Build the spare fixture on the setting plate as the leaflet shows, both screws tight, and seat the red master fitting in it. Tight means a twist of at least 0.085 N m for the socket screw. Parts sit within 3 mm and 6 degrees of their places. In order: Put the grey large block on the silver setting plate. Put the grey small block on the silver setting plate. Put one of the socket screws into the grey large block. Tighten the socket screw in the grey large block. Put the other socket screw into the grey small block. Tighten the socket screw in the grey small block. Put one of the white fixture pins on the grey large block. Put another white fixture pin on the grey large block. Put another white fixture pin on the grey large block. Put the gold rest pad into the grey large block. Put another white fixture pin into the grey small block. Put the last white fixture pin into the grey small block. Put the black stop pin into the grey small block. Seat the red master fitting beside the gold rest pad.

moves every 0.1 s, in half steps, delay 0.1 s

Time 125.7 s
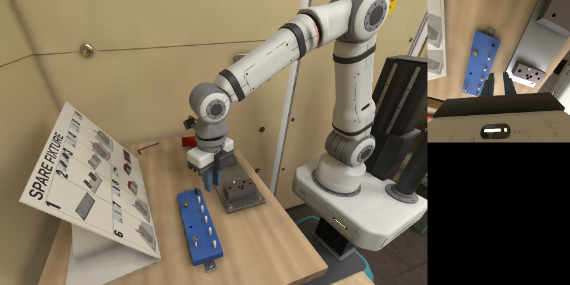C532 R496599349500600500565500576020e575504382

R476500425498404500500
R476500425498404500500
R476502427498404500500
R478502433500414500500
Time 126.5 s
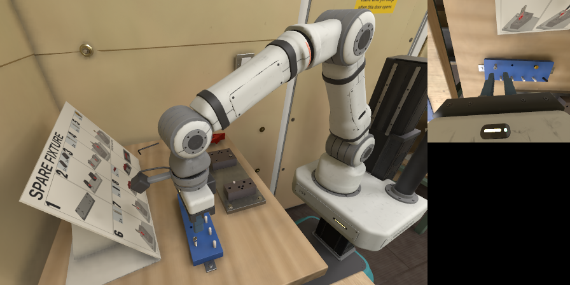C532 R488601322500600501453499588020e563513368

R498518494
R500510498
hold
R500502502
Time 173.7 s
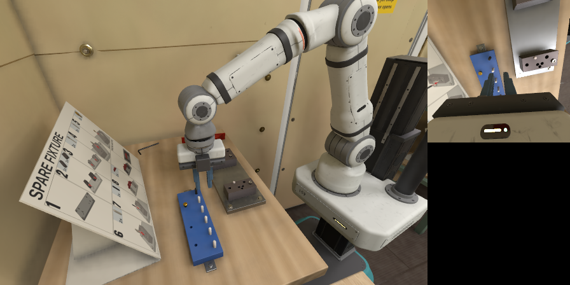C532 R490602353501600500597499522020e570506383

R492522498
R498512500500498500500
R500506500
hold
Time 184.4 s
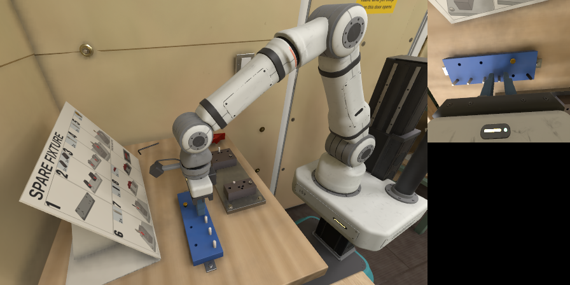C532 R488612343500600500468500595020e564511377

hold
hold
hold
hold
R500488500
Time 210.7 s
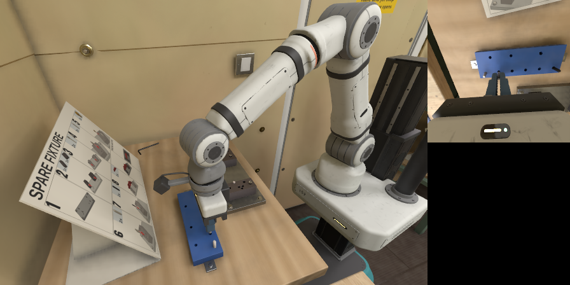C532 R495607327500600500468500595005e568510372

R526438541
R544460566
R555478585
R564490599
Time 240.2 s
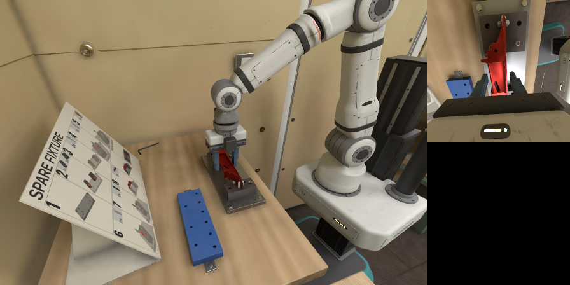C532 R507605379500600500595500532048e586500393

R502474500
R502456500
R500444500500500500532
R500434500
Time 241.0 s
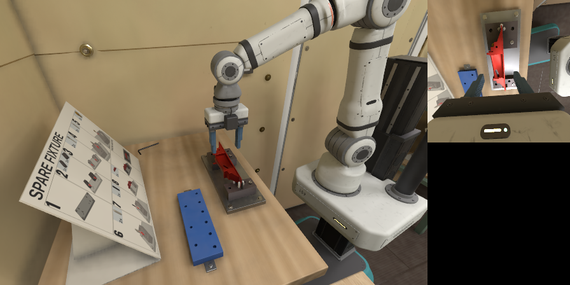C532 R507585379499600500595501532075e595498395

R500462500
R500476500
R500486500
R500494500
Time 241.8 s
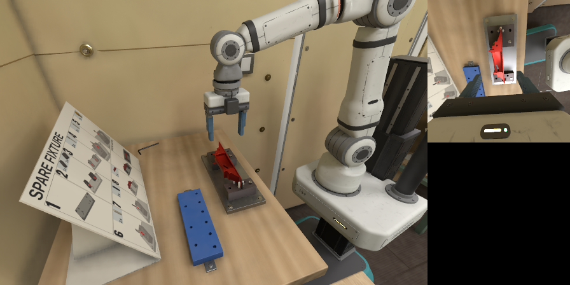C532 R507577379499600500595501532080e597498395

hold
hold
hold
hold
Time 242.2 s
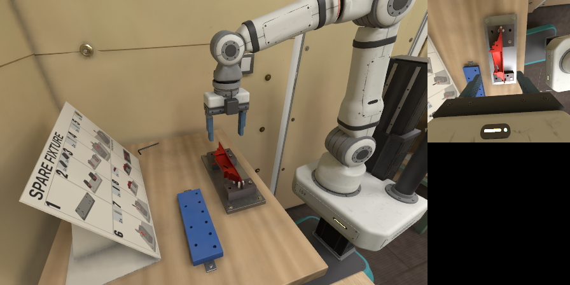C532 R507578379499600500595501532080e597498395

hold
hold
hold
hold
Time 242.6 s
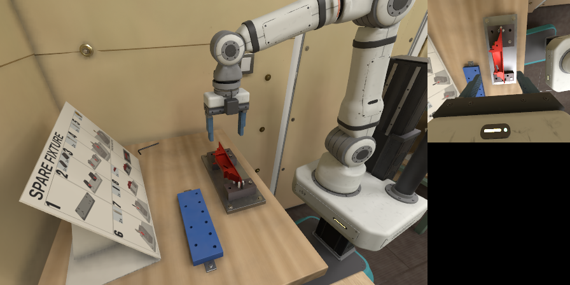C532 R507578379499600500595501532080e597498395

done
